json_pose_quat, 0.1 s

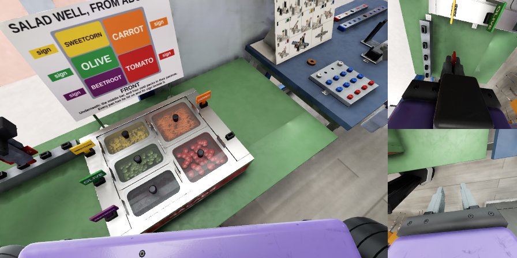R 338 -471 1063, 0 0 -100, 50 -87 0, 40. L 321 393 1027, 0 1 -100, -88 -47 -1, 8. Base. Head -4 58. Camera 118 -5 1428, 53 -4 -85, -7 -100 0
{"right": {"position": [0.338, -0.471, 1.063], "rotation": [0.000, -0.966, -0.259, 0.000], "gripper": 0.040}, "left": {"position": [0.321, 0.393, 1.027], "rotation": [0.006, -0.857, 0.516, 0.002], "gripper": 0.008}, "base": [0.000, 0.000, 0.000], "head": [-0.071, 1.012]}

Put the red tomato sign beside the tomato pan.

{"left": {"position": [0.332, 0.325, 1.029], "rotation": [0.001, -0.857, 0.516, 0.000], "gripper": 0.000}, "base": [0.000, 0.000, -0.001], "head": [-0.071, 1.010]}
